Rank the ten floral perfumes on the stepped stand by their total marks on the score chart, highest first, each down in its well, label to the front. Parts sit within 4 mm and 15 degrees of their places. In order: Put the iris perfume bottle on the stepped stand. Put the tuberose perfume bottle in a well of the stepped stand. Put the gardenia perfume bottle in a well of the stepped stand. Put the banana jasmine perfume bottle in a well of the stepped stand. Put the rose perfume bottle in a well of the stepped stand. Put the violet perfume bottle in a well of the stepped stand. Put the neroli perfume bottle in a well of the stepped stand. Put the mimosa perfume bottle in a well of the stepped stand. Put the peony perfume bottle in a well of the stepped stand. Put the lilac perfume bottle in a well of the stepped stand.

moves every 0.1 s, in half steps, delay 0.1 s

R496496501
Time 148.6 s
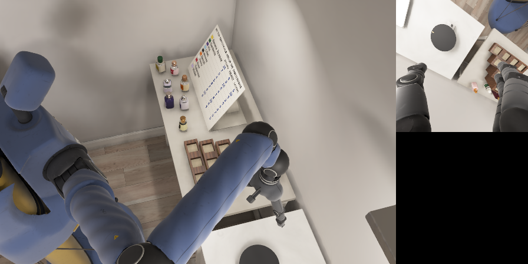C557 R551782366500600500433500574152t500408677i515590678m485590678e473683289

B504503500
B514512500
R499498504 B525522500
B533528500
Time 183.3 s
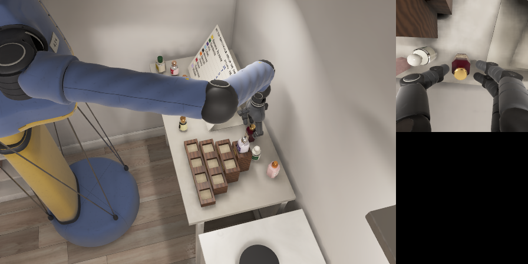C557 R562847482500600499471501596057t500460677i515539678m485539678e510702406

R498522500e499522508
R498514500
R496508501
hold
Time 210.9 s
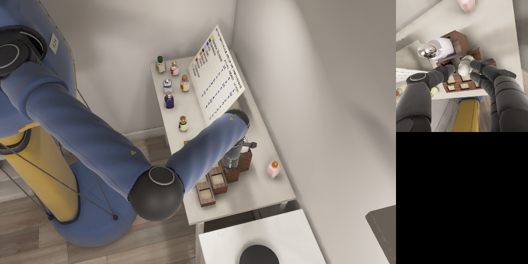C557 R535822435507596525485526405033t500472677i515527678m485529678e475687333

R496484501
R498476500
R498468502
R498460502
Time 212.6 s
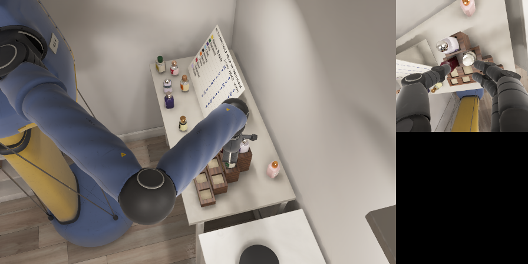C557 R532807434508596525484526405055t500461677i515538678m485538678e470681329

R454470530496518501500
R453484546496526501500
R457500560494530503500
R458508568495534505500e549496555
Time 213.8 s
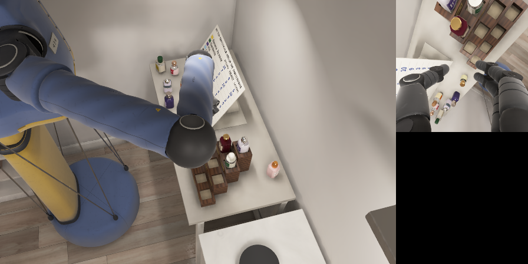C557 R505807470512599508424514437057t500460677i515539678m485539678e498677368

R457506570497538507500
R455504570497538507500
R455504570497538507500
R456506568499538506500e525512589
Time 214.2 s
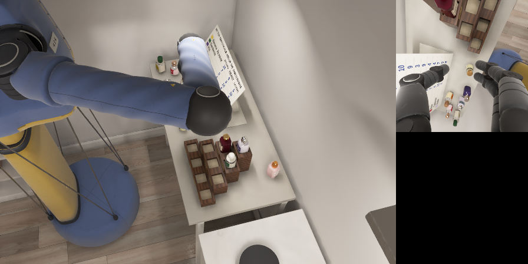C557 R496809485510600502409510460057t500459677i515539678m485539678e506679389

R457508570499536506500
R457508572499536506500
R455508572499538506500
R456508576501538504500
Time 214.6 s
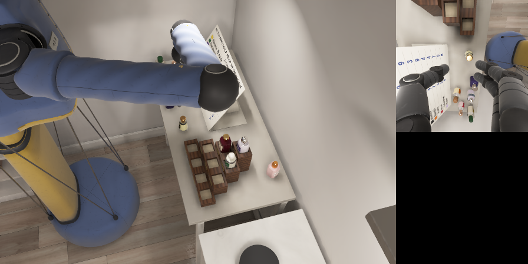C557 R488811499505600499401505487057t500459677i515539678m485539678e510682408

R454510580501538504500e510520586
R453510585501538504500
R454510589501536504500
R454512593502536502500e498510600
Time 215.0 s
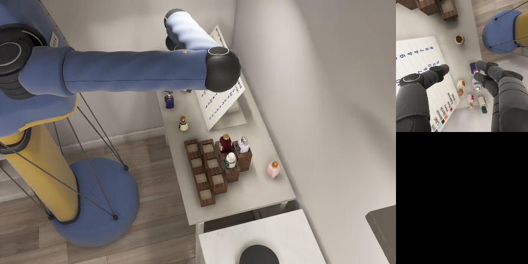C557 R478813517502600498401502516057t500459677i515539678m485539678e512687429

R457512596502538502500e493488606
R457510598502538502500e490500601
R457510600502536502500e488526591
R460512602502534500500e486534589
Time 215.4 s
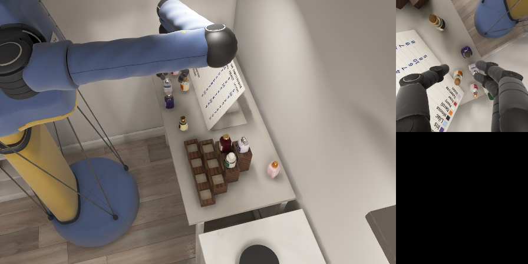C557 R470816537500600499410500543057t500459677i515539678m485539678e510688452

R462512601500534500500e482534592
R462512603500532500500e477534595
R463512607502532500500e473532594
R464516601502532500500e470528590
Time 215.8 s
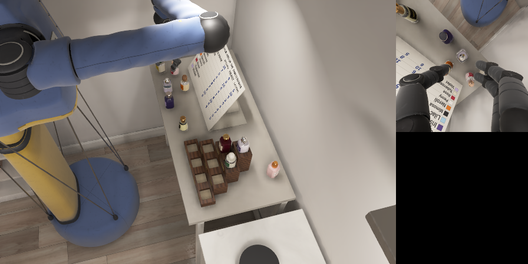C557 R462819559499600499423500564057t500459677i515539678m485539678e505694473

R467514597502532498500
R470516588502530498500
R470528578502526500500e462498581
R475544561502520500500e466504566
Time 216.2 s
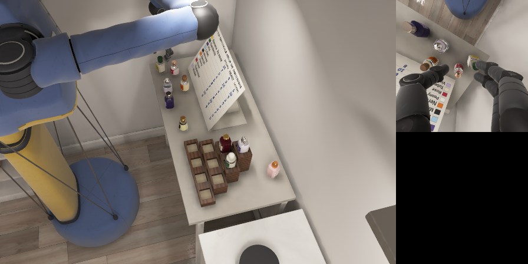C557 R455824579499600499440500580057t500459677i515539678m485539678e497698492

R483554543502514498500e476536540
R488564524502508500500e486568516
R494560511e491568506
R498554502
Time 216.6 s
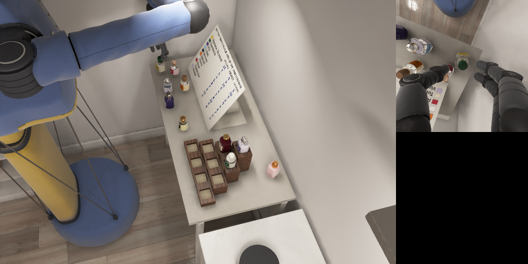C557 R452836588499600499447500585057t500459677i515539678m485539678e493708498

R498548498
R498538498
R498532498
R498528498
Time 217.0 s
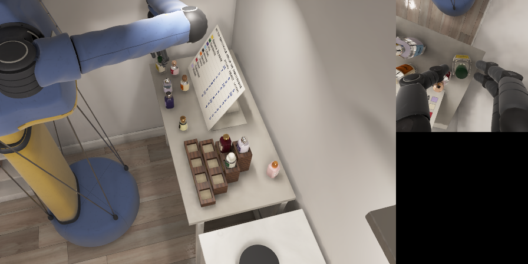C557 R453846588499600500447500585057t500459677i515539678m485539678e492715499

R498522498
R498514500
R498508500
R498504500
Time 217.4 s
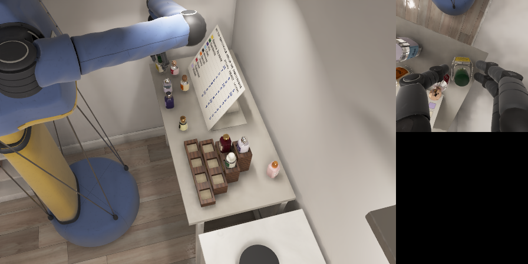C557 R452850588499600500447500585057t500459677i515539678m485539678e491718499

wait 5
R498498498
hold
hold
hold
Rt500505500i500495500m500492500
Rm500490500
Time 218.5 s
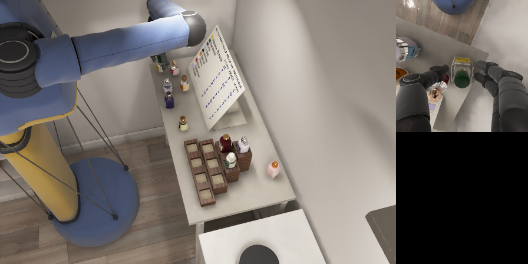C557 R452851588499600500447500585057t500460677i515539678m485539678e491718498

Rt500505500i500495500m500496500
Rt500506500i500495500m500496500
Rt500506500i500495500m500497500
Rt500503499i500498499m500498500
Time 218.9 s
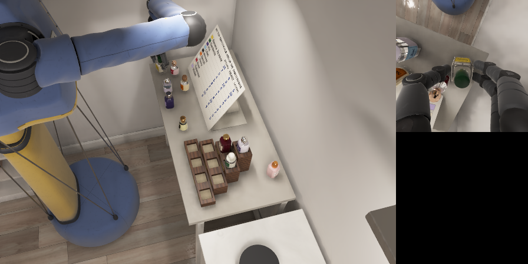C557 R452851588499600500447500585042t500467677i515532678m485531678e491718498

Rt500506498i500495499m500494499
Rt500511497i500492498m500490498
Rt500513496i500490497m500489497
Rt500514496i500490497m500488497
hold
R498498500i500490498
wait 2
R498492500
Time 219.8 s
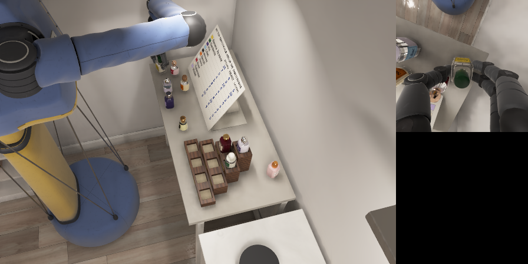C557 R452851588499600500447500585038t500469676i515530678m485530678e491718499

R498484498500502500500t500512497i500491498m500489498
R498472498
R498460500m500490498
R498444500t500511497i500492498e506464501
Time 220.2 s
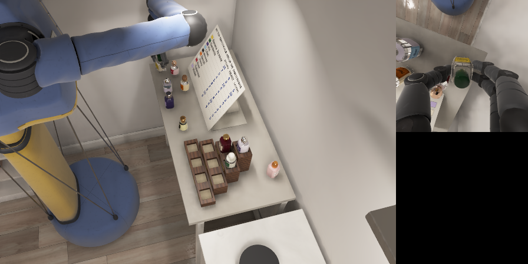C557 R452846588499600500448499585039t500469676i515530678m485529678e492716498

R498434498498502500500t500510497i500493498m500491497e508456499
R498422500e509452494
R499414496500502502500t500509498i500494499m500492498e514450486
R507414481500504502500e520448472
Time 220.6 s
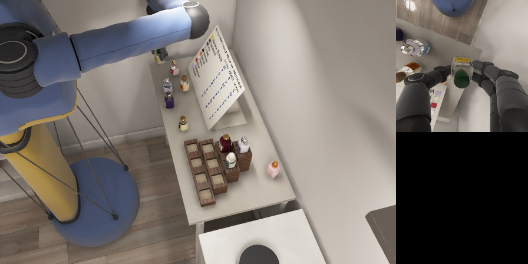C557 R452831587499600500449499586039t500469676i515530678m485529678e494705496

R514424461498506502500
R527452439498506500500t500510497i500493498
R533486418498506500500e532448436
R542500410500506500500t500509498i500494499e533450426
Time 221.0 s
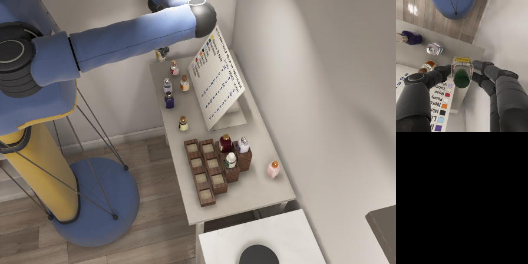C557 R457821575498600500453499588039t500469676i515530678m485530678e500695485

R544498410500506500500e535474413
R542502412498506502500
R543502414498506500500t500508498m500493498
R543504414498506500500t500507498i500495498e524496413
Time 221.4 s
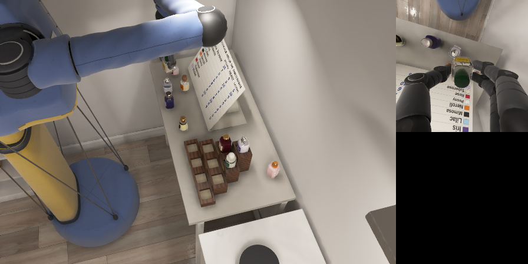C557 R467822556498600500457499590039t500468677i515530678m485530678e507692466

R543500414500506500500e520490412
R543500414500506500500t500506498i500496499m500494498
R541500414498506500500t500507498i500495499m500493498
R539504413498506500500t500509498i500494499
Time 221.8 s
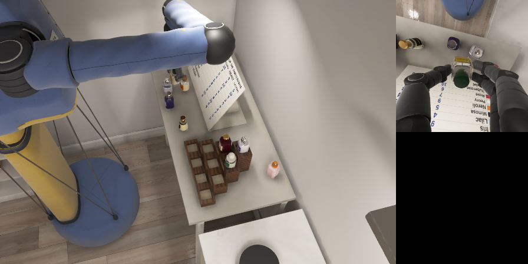C557 R476823537498600500461499592039t500468677i515530678m485530678e511690446

R541500414498506500500t500510497i500493498m500491497
R542502412498506500500t500511497e507512394
R544502412500506500500e501512392
R542502412500506500500m500491498e496504401
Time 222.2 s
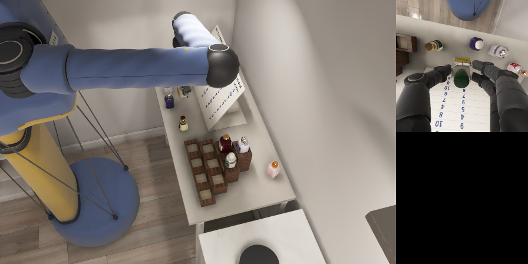C557 R486824518498600500465499594039t500468677i515530678m485529678e512692424

R539500415498506498500e495498406
R539498415498506498500e491492408
R539502413498506500500e487498405
R543498414500506500500e483496406
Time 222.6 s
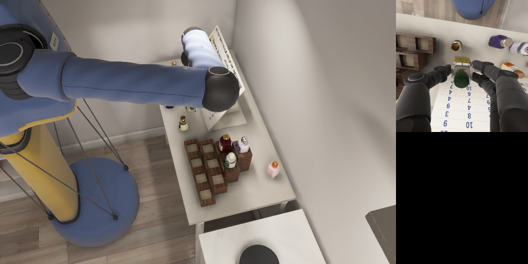C557 R495824499498600500469499595039t500468677i515530678m485529678e510690404

R539504415500506500500e481498406
R538500419500506498500e479494418
R534504422e479500422
R531502428498504500500e479500431
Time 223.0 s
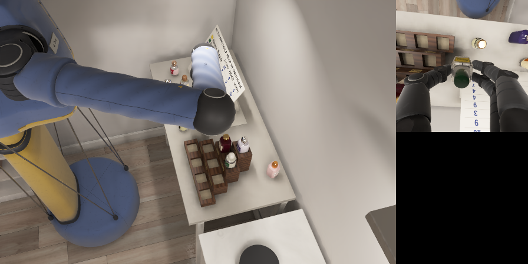C557 R503826481498600500473499596039t500468677i515530678m485529678e506690386

R530500432e477496435
R520506438e478506441
R519500444e479504443
R517500453e482494454
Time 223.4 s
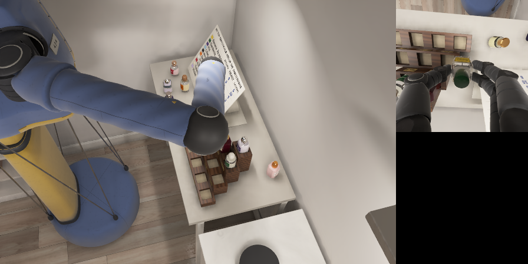C557 R509826467498600500474499597039t500468677i515530678m485529678e501689373

R511508458
R511504468
R508510474
R504514485
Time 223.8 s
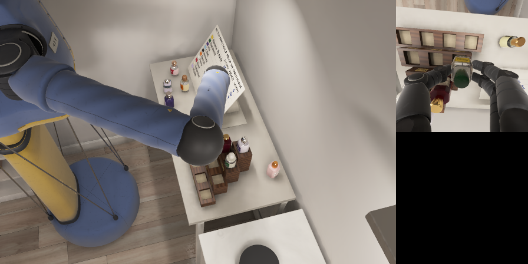C557 R512829459497600500474499597039t500468677i515530678m485529678e498690367

R499514496500500498500
R498510500
R496506503
R496502503
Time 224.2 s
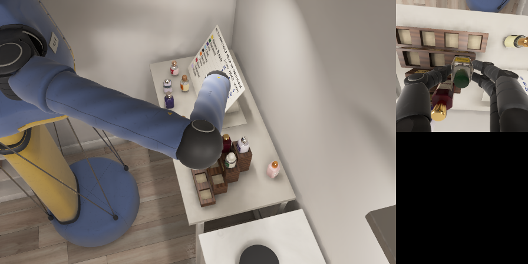C557 R512832458498600500474500597039t500468677i515530678m485529678e498692367

hold
hold
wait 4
R496494503
hold
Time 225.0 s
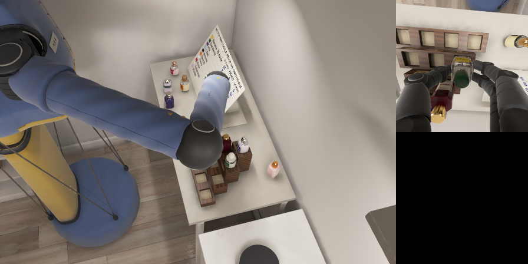C557 R512833458498600500474500597039t500468677i515530678m485529678e498692367

R498496502
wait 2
R498496502
R500498502
R500500502
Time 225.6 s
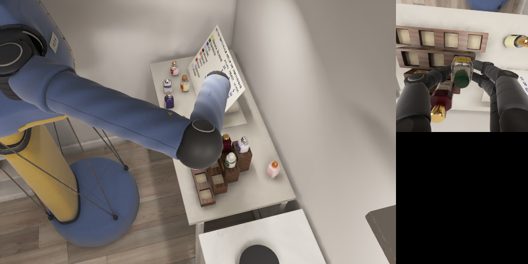C557 R512833459498600500474500597039t500468677i515530678m485529678e498692367

R500502500
R498502500
R498502502
R498504502
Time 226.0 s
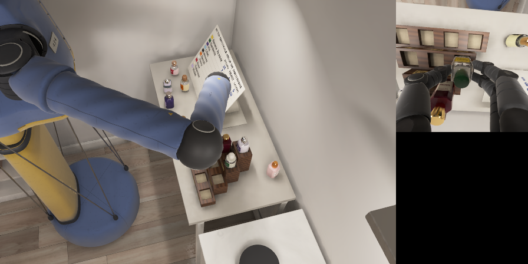C557 R512834459498600500474500597039t500468677i515530678m485529678e498693367

R498504502
R498504500
R498504500
R498504502
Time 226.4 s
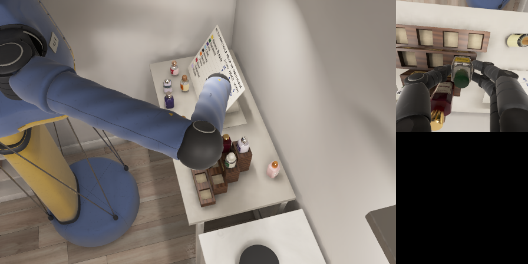C557 R513836459498600500474500597039t500468677i515530678m485529678e499694368

R498502502
R496500503
R496500501e500500498
R496502501
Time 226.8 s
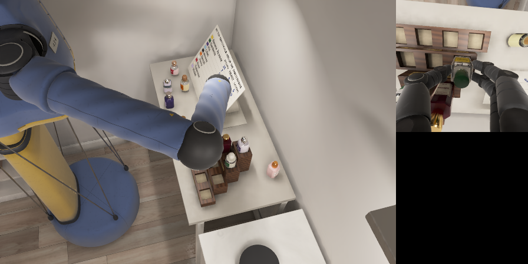C557 R513837459498600500474500597039t500468677i515530678m485529678e499695368

R498500502
R498496500
R498496502
R498496502
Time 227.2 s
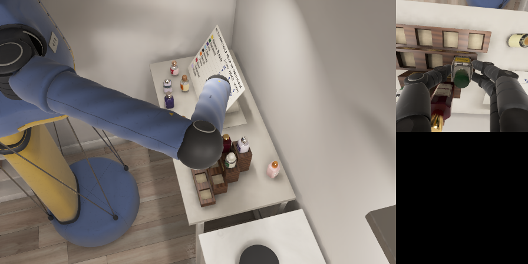C557 R513837459498600500474500597039t500468676i515530678m485529678e499695368

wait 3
Rt500509498i500494499
R498498502t500504499i500498500m500496499
Rt500499500i500501500m500501500
Rt500498500i500502500m500502500
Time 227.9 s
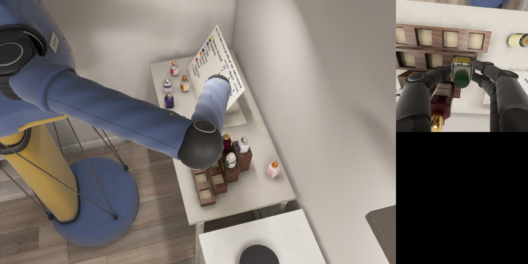C557 R513837459498600500474500597041t500467677i515531678m485530678e499695368

Rt500497500i500503500m500503500
Rt500496500i500504500m500504500
Rt500495500i500505500m500506500
hold
hold
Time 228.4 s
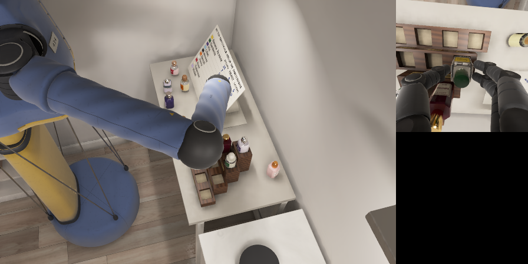C557 R513837459498600500474500597053t500461677i515537678m485537678e499695368

hold
Ri500501500
R496492501
R496486501
R498474502
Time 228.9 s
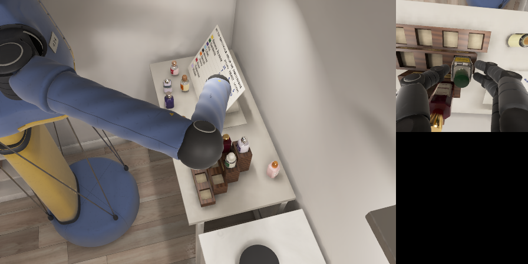C557 R513836459498600500474500597054t500461677i515537678m485537678e499694368

R498464502
R498450502
R498442502
R498444502e494468491
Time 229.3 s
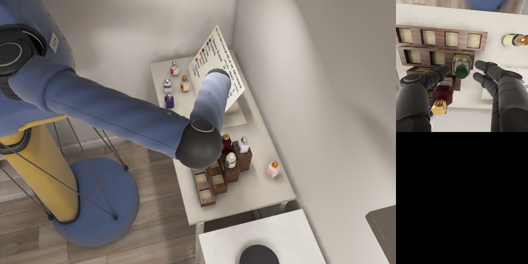C557 R513827459498600500474500597054t500461677i515537678m485537678e498689366

R500452500e494472491
R498466500e494484489
R498478500e497492494
R496488501e497500494
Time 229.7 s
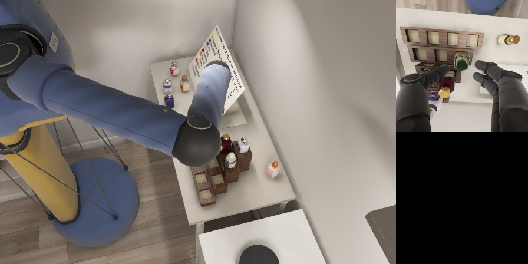C557 R513820459498600500474500597054t500461677i515537678m485537678e497685364

Re500496500
hold
hold
hold
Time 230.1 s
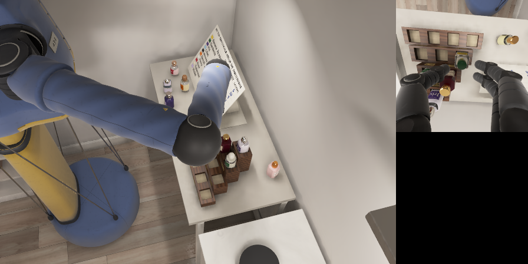C557 R513819459498600500474500597054t500461677i515537678m485537678e497684365

hold
R495496507t500505500i500495500m500495500
R490494516
R486492527t500505500i500495500m500495500
R482488537t500505500i500495500m500495500
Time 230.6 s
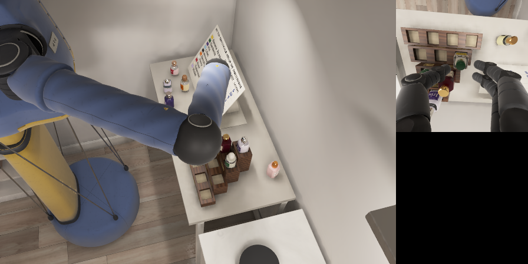C557 R512819461498600500474500597045t500466677i515533678m485533678e498684367

R477486548t500503500i500498500m500498500
R471486557t500507498i500495499m500495499
R467488570t500503500i500498500m500498500e523498555
R465492583500498500500t500507498i500494499m500495499e527500569
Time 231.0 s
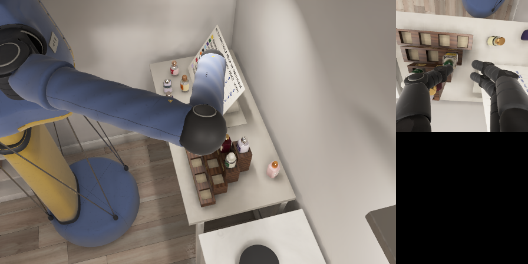C557 R507816471498600500474500597036t500471676i515529678m485529678e502684377

R464498593t500498501i500500501m500500501e529506578
R463504597500498500500e528512585
R463506599500496500500e525516591
R464504601i500501500m500501500e522514596
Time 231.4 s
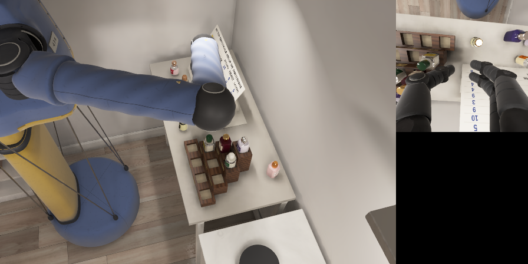C557 R500817491498600500473500596035t500471676i515528678m485528678e509685397

R465506599502498500500e517514592
R465504599502496500500e513512593
R463504599
R462504603
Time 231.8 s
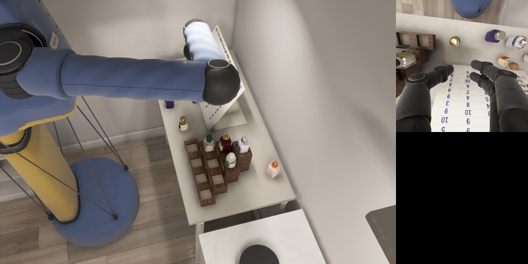C557 R493819512498600500470500595036t500470677i515529678m485529678e512688419

R464502601502496498500
R463502599e498510598
R463502599e494506598
R463502599500496500500
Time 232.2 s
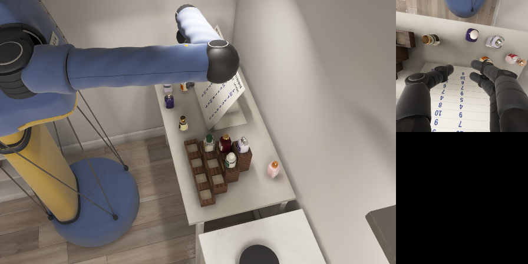C557 R486819533499600500468500595036t500470677i515529678m485529678e512690442

R463504599
R465504599502496498500
R465506597e482514590
R467504597502498500500e478512589
